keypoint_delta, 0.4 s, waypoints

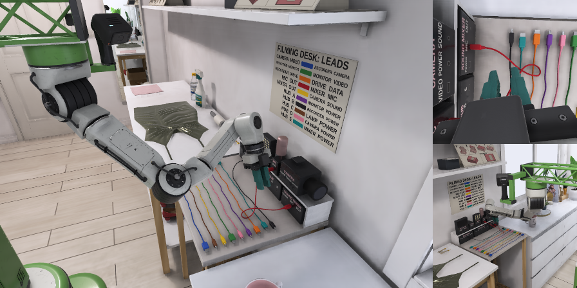R 163 571 737, 24 91 -35, -83 0 -56, 21. Base. Camera 1492, 0 48 88, 100 1 0

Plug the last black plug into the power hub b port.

R532573443488501484471501497 B500500500
